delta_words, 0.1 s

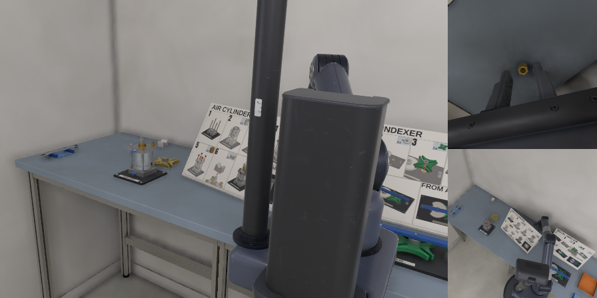R 312 493 1332, 0 100 -1, -52 1 85, 32. Base. Camera 523, 1 30 96, 100 -5 0

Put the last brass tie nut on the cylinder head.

R down 12 away 1 tipaway 0 close 32 B500500500
